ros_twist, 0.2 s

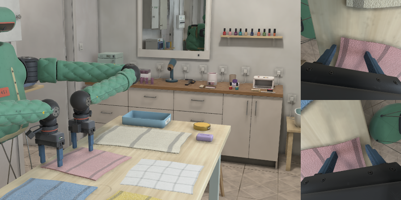R 509 -223 20, 1 0 -100, -99 16 -1, 77. L 542 -28 20, 1 0 -100, 99 -16 1, 77. Camera 1322 -1441 582, -31 93 -21, 95 32 0

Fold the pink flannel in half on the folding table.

right_twist: {linear: {x: 0.000, y: -0.002, z: -0.036}, angular: {x: 0.00, y: 0.00, z: 0.00}}
right_gripper: {position: 0.077}
left_twist: {linear: {x: -0.001, y: 0.004, z: -0.035}, angular: {x: 0.00, y: 0.00, z: 0.00}}
left_gripper: {position: 0.077}
